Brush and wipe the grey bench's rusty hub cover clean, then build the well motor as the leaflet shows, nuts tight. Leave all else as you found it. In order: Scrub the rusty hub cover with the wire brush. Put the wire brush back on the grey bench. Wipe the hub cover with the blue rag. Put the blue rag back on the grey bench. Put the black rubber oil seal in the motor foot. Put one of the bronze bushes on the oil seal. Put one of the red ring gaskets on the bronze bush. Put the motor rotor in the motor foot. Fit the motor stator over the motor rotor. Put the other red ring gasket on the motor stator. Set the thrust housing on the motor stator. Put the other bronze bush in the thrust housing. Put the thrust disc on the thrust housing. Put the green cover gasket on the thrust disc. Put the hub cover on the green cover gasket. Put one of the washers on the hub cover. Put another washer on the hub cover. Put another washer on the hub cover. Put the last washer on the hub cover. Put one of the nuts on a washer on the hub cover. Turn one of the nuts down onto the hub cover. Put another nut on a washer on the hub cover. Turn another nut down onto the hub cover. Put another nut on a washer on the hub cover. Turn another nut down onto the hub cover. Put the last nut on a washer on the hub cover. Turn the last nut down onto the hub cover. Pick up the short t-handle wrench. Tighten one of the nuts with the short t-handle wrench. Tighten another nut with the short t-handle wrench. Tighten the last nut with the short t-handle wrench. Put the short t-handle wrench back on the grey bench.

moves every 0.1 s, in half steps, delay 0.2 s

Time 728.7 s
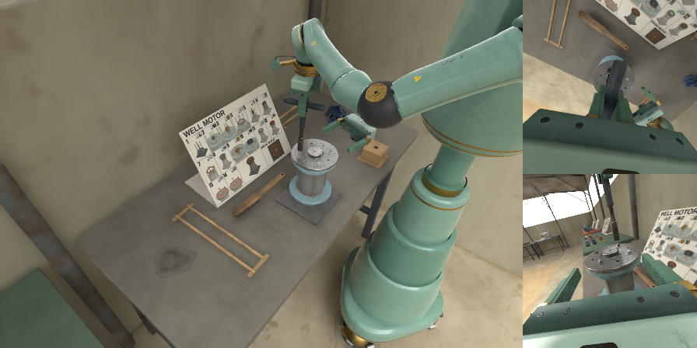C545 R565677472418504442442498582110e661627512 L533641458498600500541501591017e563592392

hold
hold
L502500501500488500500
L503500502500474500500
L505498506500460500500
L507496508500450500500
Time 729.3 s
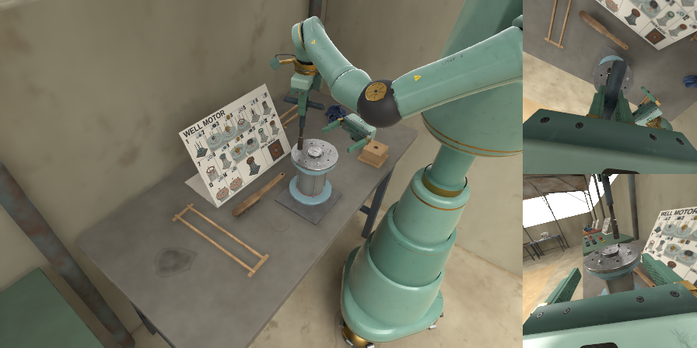C545 R565677472418504442442498582110e661627512 L533641459498600500536501593017e563591392

L509498509500436500500
L510498510500426500500
L512498514500422500500
L514498515500422500500
L515500516500422500500e504502515
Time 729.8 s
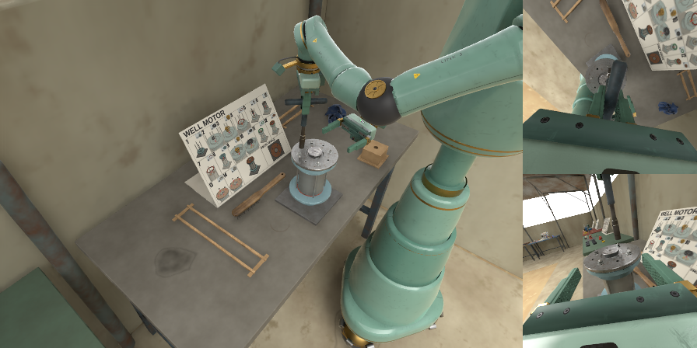C545 R565677472418504442442498582110e661627512 L535641461499600499482501598017e563591394

L514498518500420500500e504502515
L515498516500420500500
L515498516500420500500
L517498517500422500500
L516498519500420500500
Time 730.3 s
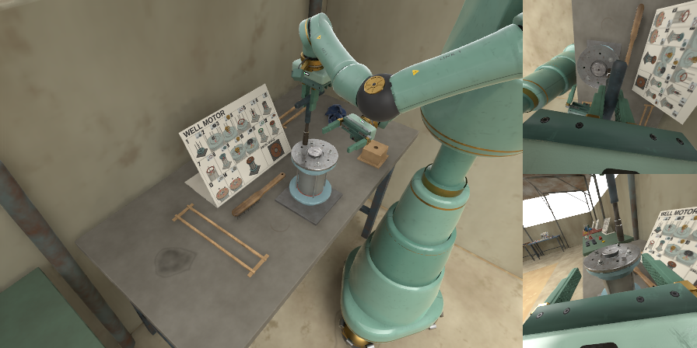C545 R565677472418504442442498582110e661627512 L539641465499600498422501562017e563590397

L515498516500420500500
L514498515500422500500
L512498514501422498500
L511498513501420498500
L510498510500420500500
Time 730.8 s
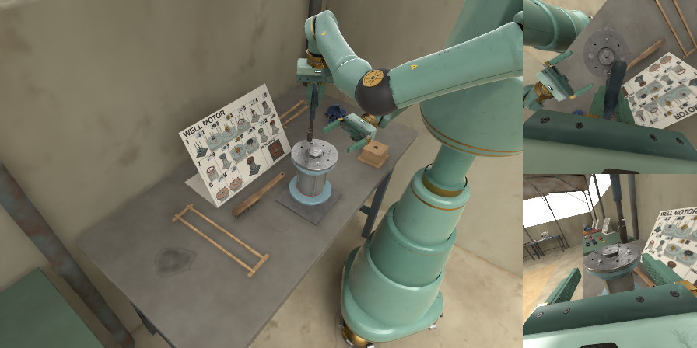C545 R565677472418504442442498582110e661627512 L543641469501600498400501496017e563589400

L509498509500420500500e501500508
L505496506500420500500e502500507
L505498504500420500500
L502500501500420500500
L500504500500424500500
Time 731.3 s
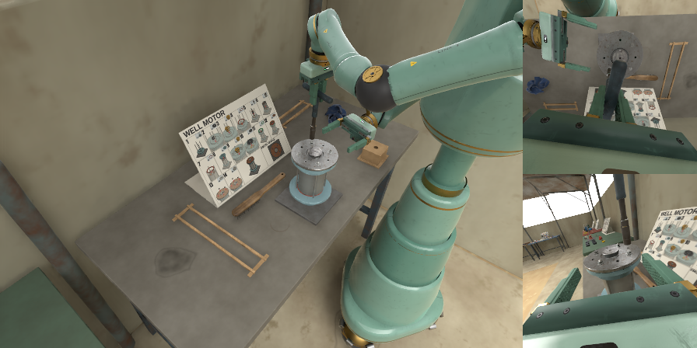C545 R565677472418504442442498582110e661627512 L545641471502600499428501430017e563589402

L500506500500432500500
L503508500500442500500
L503508500500454500500
L500506500500468500500
L500504500500482500500
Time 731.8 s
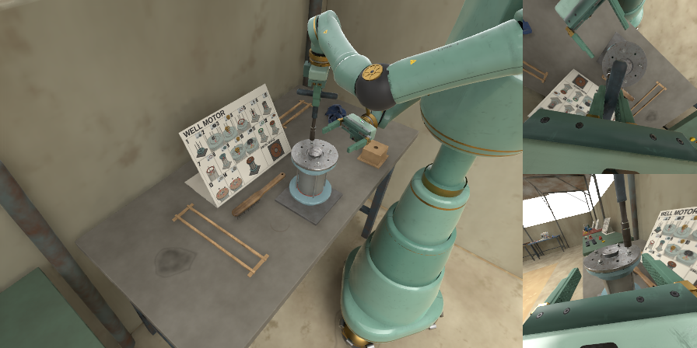C545 R565677472418504442442498582110e661627512 L545643472502600500482501402017e563589402

hold
hold
hold
hold
L500500500
L500502500
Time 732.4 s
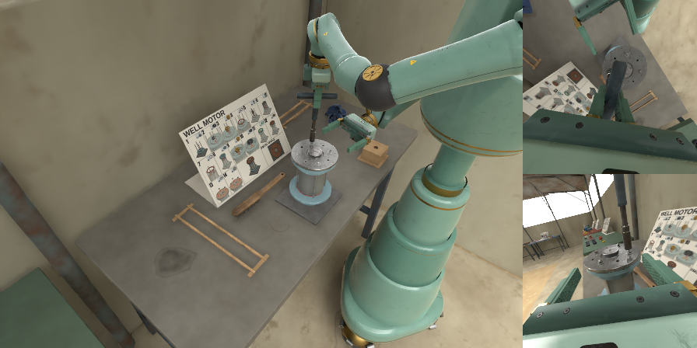C545 R565677472418504442442498582110e661627512 L545644472502600501493501400017e563589402

L503504500
L503504500
L501504498
L501504498
L501502498500506500500
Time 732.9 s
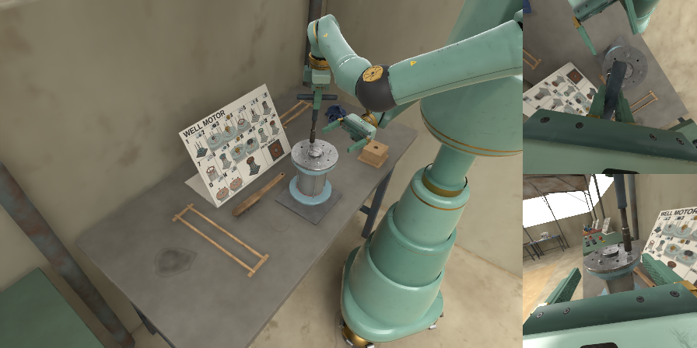C545 R565677472418504442442498582110e661627512 L545645472502600501493501400017e564589402

L500502500500512500500
L500502500500514500500
L500502500500514500500
L500502500500514500500
L500502500500514500500
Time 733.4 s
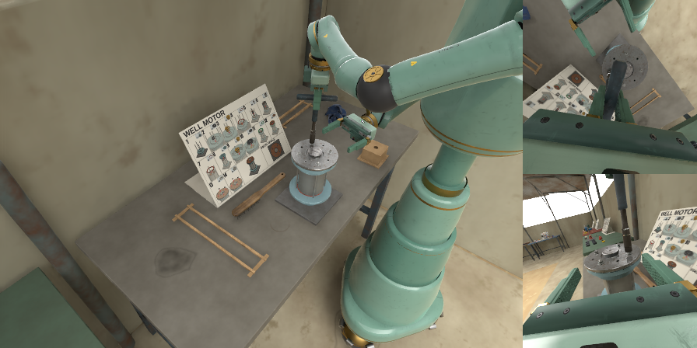C545 R565677472418504442442498582110e661627512 L545645471502600500484501401017e564590402

L500502500500516500500
L500502500502516501500
L500502500502514501500
L500502500500514500500
L500502500500514500500
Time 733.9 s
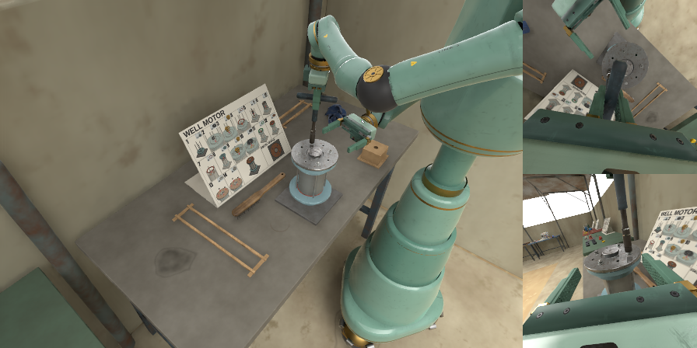C545 R565677472418504442442498582110e661627512 L545645471502600500471501404017e564590402

L500502500500514500500
hold
hold
hold
L500502500500496500500
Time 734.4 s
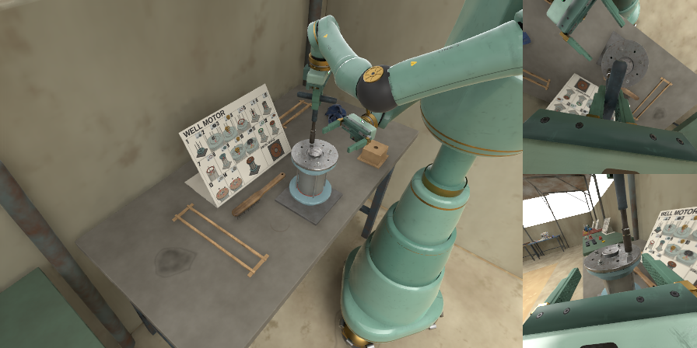C545 R565677472418504442442498582110e661627512 L545645471502600500463501407017e564590402

L502502501500490500500
L502502501500486500500
L502502501502484501500
L500502500502484501500
L500502500500486500500
L500502500500486500500
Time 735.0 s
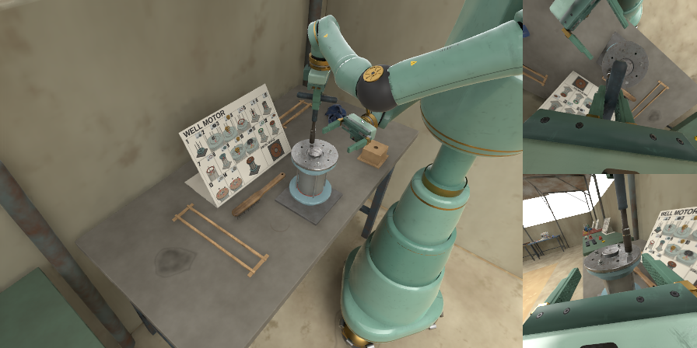C545 R565677472418504442442498582110e661627512 L545645472502600500472501404017e564590402

L500502500500484500500
L500502500500484500500
L500502500500488500500
L500502500500498500500
L500502500502508501500
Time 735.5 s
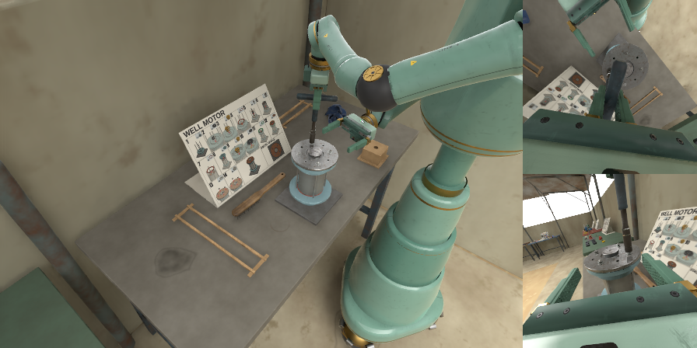C545 R565677472418504442442498582110e661627512 L545645472502600500485500401017e564589403

L500502500502512501500
L500502500500514500500
L500502500500514500500
L500502500500514500500
L501502498500514500500
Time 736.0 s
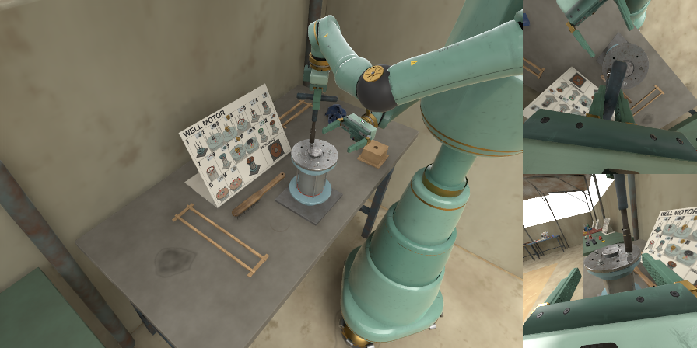C545 R565677472418504442442498582110e661627512 L545645472502600500477500403017e564589402

L501502498500514500500
hold
L500502500500504500500
hold
hold
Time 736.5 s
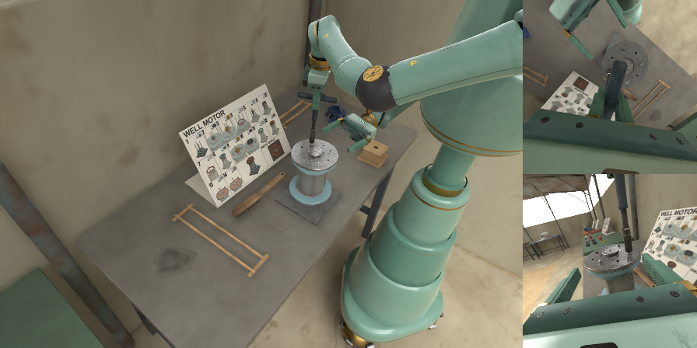C545 R565677472418504442442498582110e661627512 L545645472502600500468501405017e564589402

L500502500500490500500
L500502500500480500500
L500502500500476500500
L502502501500478500500
L500502500500494500500
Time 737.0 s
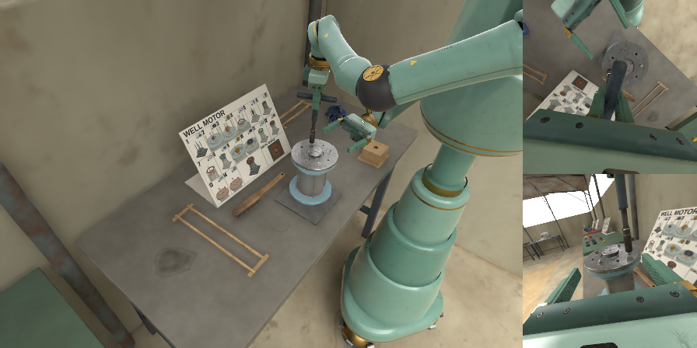C545 R565677472418504442442498582110e661627512 L545645472502600500476500403017e564589403

L500502500501510498500
L500504500503504500500
L500504500502490501500
L500504500500496500500
L500504500500510500500
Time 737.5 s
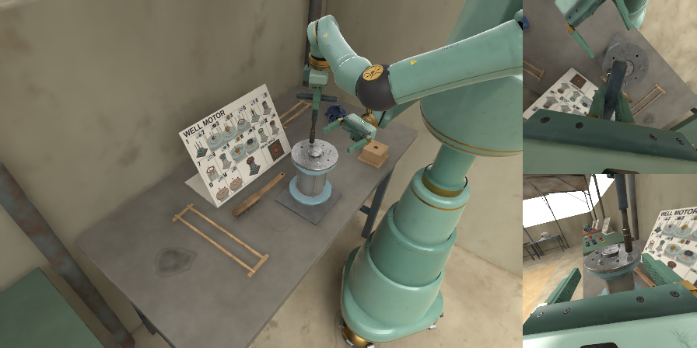C545 R565677472418504442442498582110e661627512 L545645472502600500480501402017e564589403

L501504498500502500500
L501504498500490500500
L501504498500498500500
L501504498500510500500
L501502498500502500500
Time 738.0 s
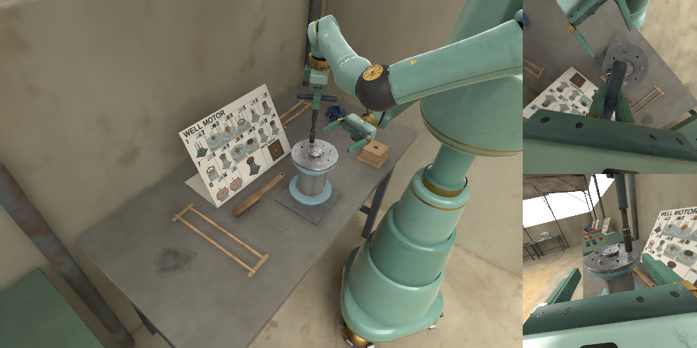C545 R565677472418504442442498582110e661627512 L545645472502600500482500402017e564589402

L501502498500490500500
L501502498500498500500
L501502498500510500500
L500502500500506500500
L500502500500496500500
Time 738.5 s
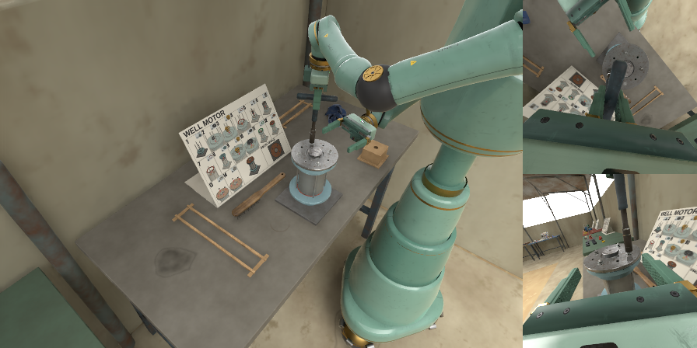C545 R565677472418504442442498582110e661627512 L545645472501600501479501402017e564589402

hold
hold
L500502500500492500500e504508501
L500502500500484500500
L500502500500482500500
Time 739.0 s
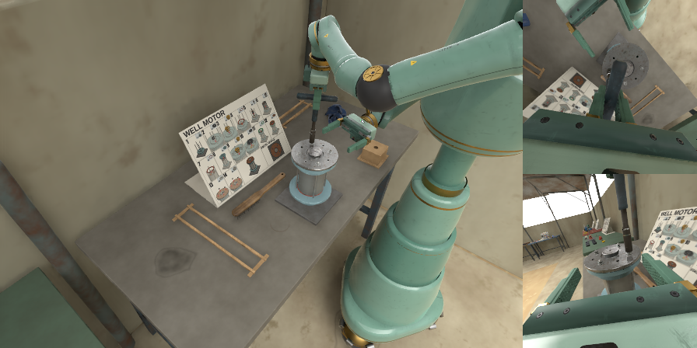C545 R565677472418504442442498582110e661627512 L545645472502600501480501402017e564590402

L501502498500484500500
L501502498500486500500
L501502498500486500500
L500502500500484500500
L500502500500484500500
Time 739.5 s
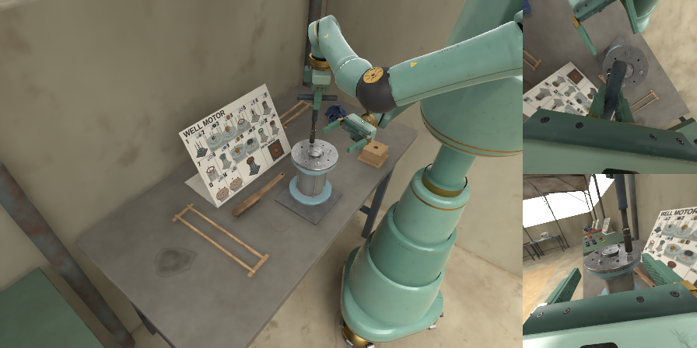C545 R565677472418504442442498582110e661627512 L546645472501600501494501400017e564590402

L500502500500484500500
L500502500500486500500
hold
hold
L500502500500506500500
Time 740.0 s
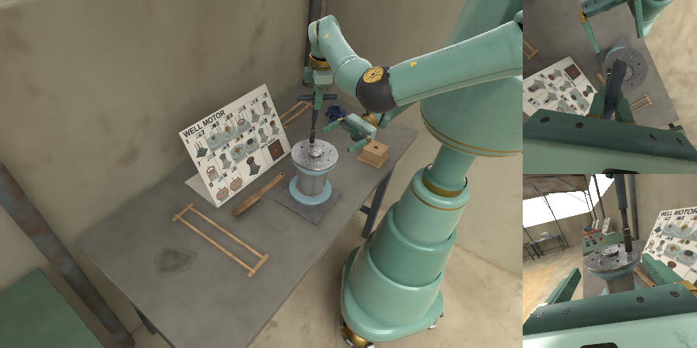C545 R565677472418504442442498582110e661627512 L545645472501600501507501400017e564590402

L500502500500514500500
L500502500500518500500
L500502500500520500500
L500502500500520500500
L500502500500520500500
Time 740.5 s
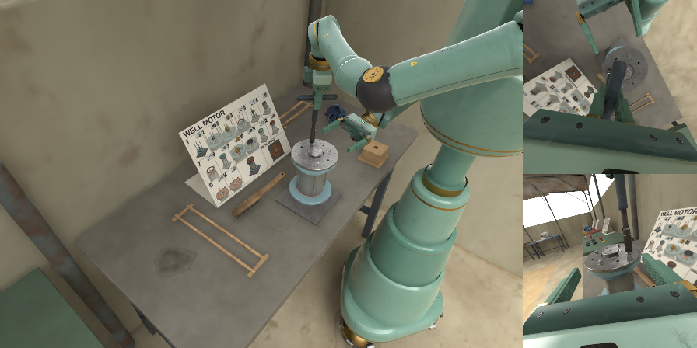C545 R565677472418504442442498582110e661627512 L545645472502600501497501400017e564590402

L500502500500518500500
L500502500500518500500
L500502500500520500500
L500502500500520500500
L501502498500520500500
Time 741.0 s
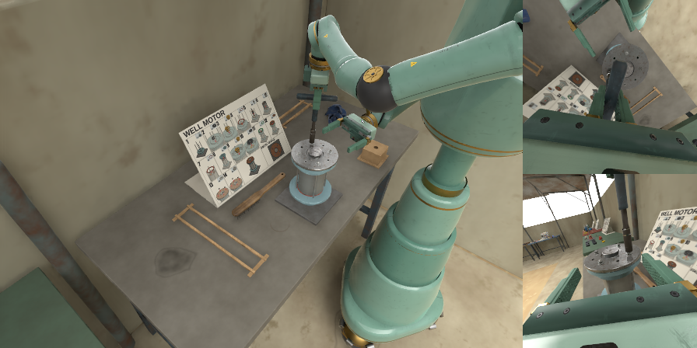C545 R565677472418504442442498582110e661627512 L545645472502600500480501402017e564590402

L501502498500520500500
L500502500500520500500
L500502500500518500500
L500502500500518500500
L501502498500520500500
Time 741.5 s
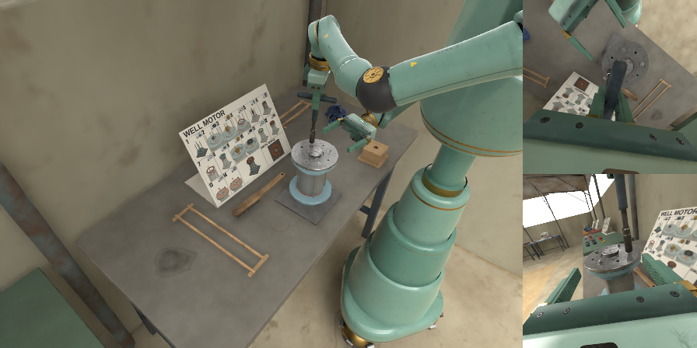C545 R565677472418504442442498582110e661627512 L545645472502600500463501407017e564590402

L501502498500520500500
L500502500500520500500
L500502500500518500500
L500502500500520500500
L500502500500520500500
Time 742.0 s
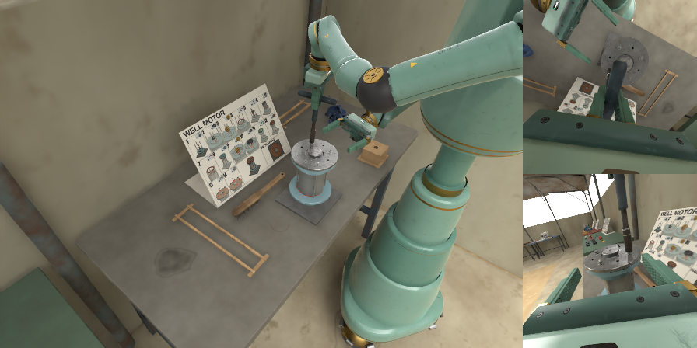C545 R565677472418504442442498582110e661627512 L545645472502600500447501415017e564590402

L500502500500520500500
L501502498500518500500
L501502498500518500500
L501502498500520500500
L500502500498520499500
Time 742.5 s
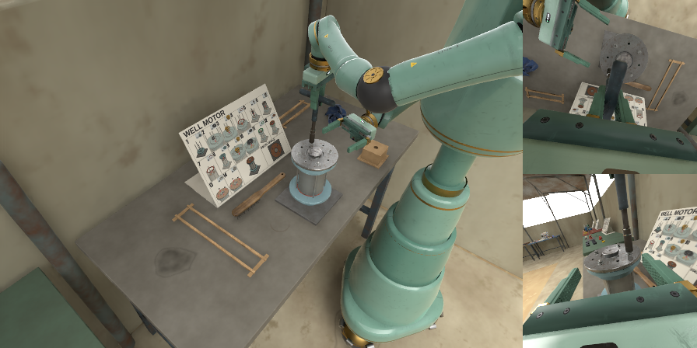C545 R565677472418504442442498582110e661627512 L545645472501600500434501425017e564590402

L498502499498520499500
L498502499498520499500
L500502497500518500500
L501502498500518500500
L501502498500520500500
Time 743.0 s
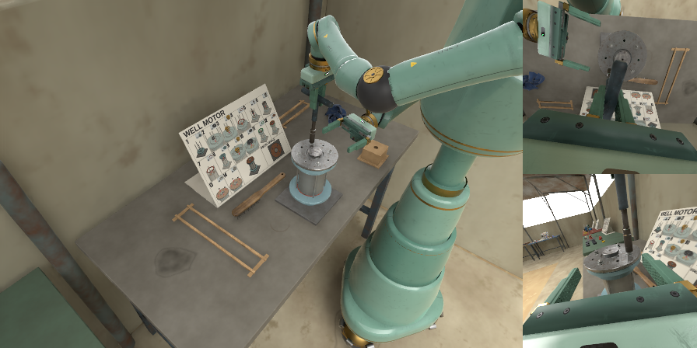C545 R565677472418504442442498582110e661627512 L545645472502600499421501438017e564590402

L500502500500518500500
L500502500500512500500
hold
hold
L500502500500508500500
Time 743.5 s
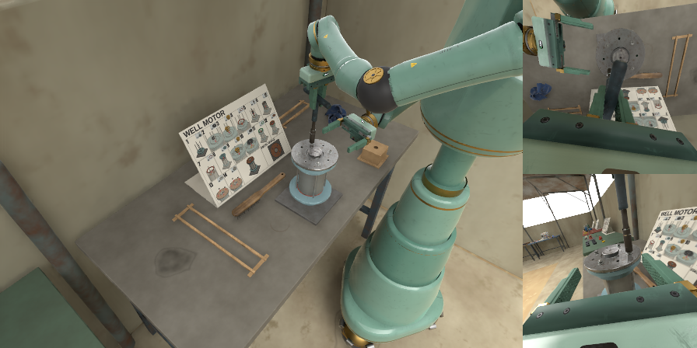C545 R565677472418504442442498582110e661627512 L545645472502600499414501450017e564590402

L500502500500516500500
L500502500500520500500
L501504498500522500500
L501504498500522500500
L501504498500522500500
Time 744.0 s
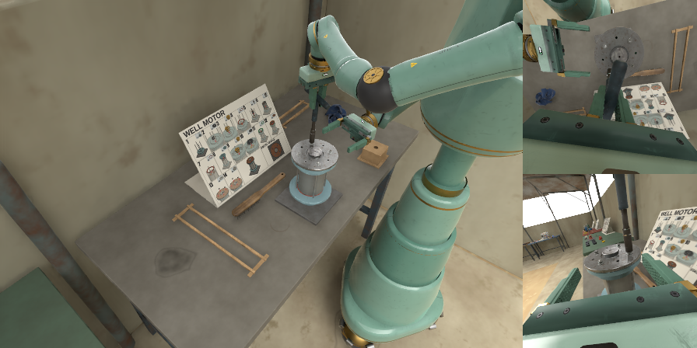C545 R565677472418504442442498582110e661627512 L545645472502600499409501460017e564590402

L500504500500522500500
L500504500500522500500
L500504500500522500500
L500504500500522500500
L500504500500522500500
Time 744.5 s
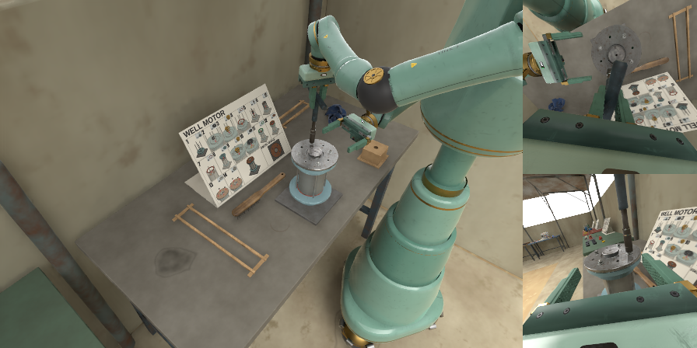C545 R565677472418504442442498582110e661627512 L545645472501600499402501479017e564590402

L500504500500522500500
L500502500500522500500
L500502500500522500500
L500502500500522500500
L500502500500520500500
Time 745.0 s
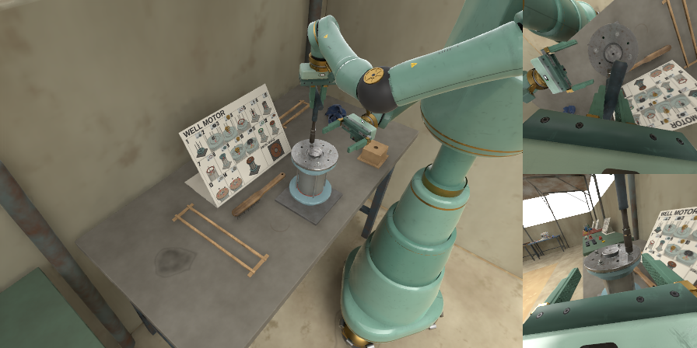C545 R565677472418504442442498582110e661627512 L545645472501600498400501498017e564590402

L500502500500512500500
hold
hold
L500502500500506500500
L500502500500510500500
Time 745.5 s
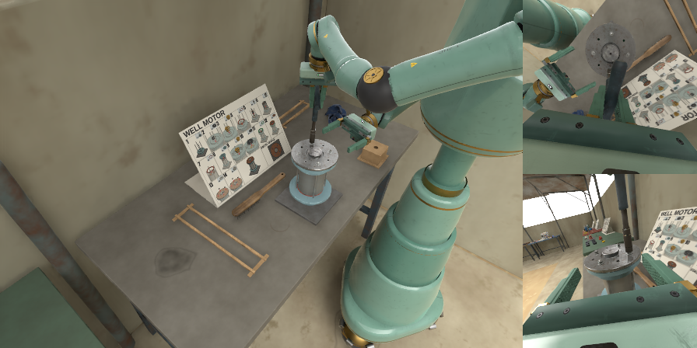C545 R565677472418504442442498582110e661627512 L545645472501600498400501510017e564590402

L500504500500512500500
L500502500500514500500
L500502497500514500500
L500502497502514501500
L498502499500512500500
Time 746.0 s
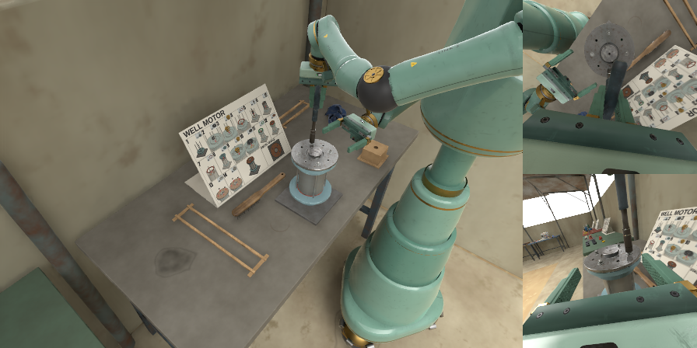C545 R565677472418504442442498582110e661627512 L545645472501600498402501520017e564590403

L500500500500512500500
L502498501500514500500
L502498501500514500500
L500498500500512500500
L500496500500512500500
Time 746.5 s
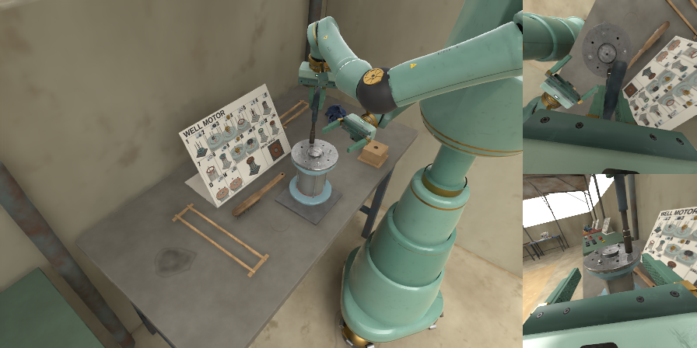C545 R565677472418504442442498582110e661627512 L545646472501600498405501531017e565591402

L500498500500514500500
L500498500500514500500
L501498498500512500500
L501498498502512501500
L500498500500510500500
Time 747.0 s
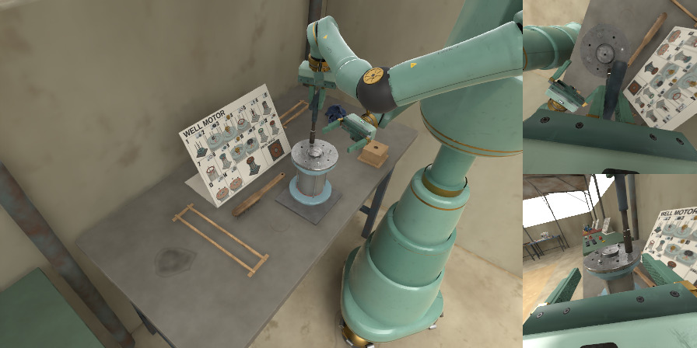C545 R565677472418504442442498582110e661627512 L544646472501600498409501542017e564590402

L500498500
hold
hold
L501500498500498500500
L500502500500496500500
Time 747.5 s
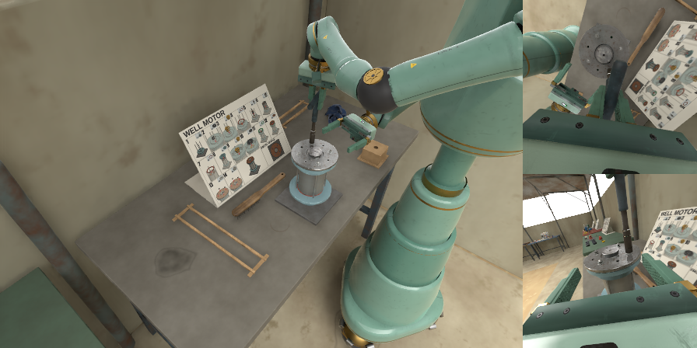C545 R565677472418504442442498582110e661627512 L544646472501600498411501546017e564590402

hold
L500504500
hold
hold
L501502498
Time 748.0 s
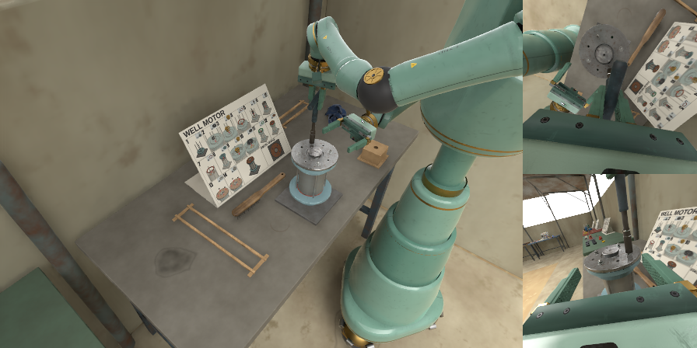C545 R565677472418504442442498582110e661627512 L544646472501600498411502545017e565591403

hold
hold
L500500500500508500500
L500500500500516500500
L500500500500528500500
L500500500500536500500
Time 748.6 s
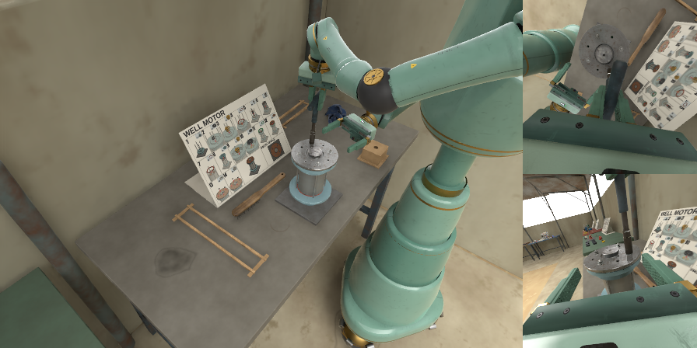C545 R565677472418504442442498582110e661627512 L544646472501600498412501548017e565591402

L500500500500544500500
L500500500500550500500
L500500500500554500500
L503500500500556500500
L503500500500556500500
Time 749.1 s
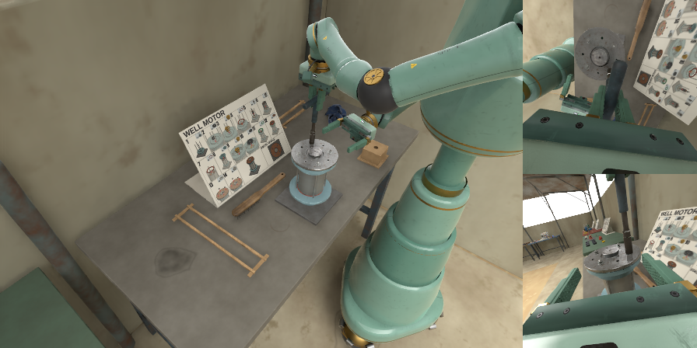C545 R565677472418504442442498582110e661627512 L544646472500600498434501575017e565591403

L502500501500556500500
L500500500500556500500
L501500498500556500500
L501500498500556500500
L500500500500558500500
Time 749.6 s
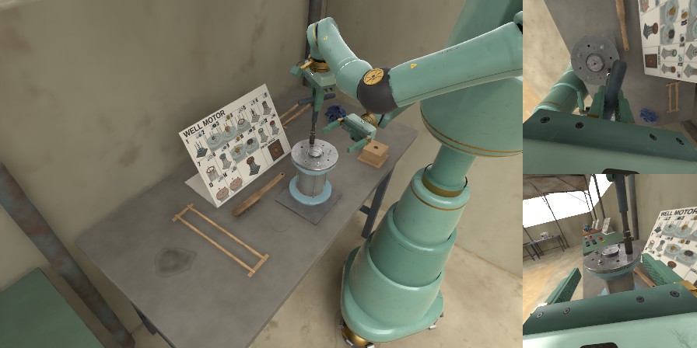C545 R565677472418504442442498582110e661627512 L544646472499600499476501597018e565591402

L502500501500558500500
L502500501500558500500
L503500500500558500500
L503500500500560500500
L502500501500560500500
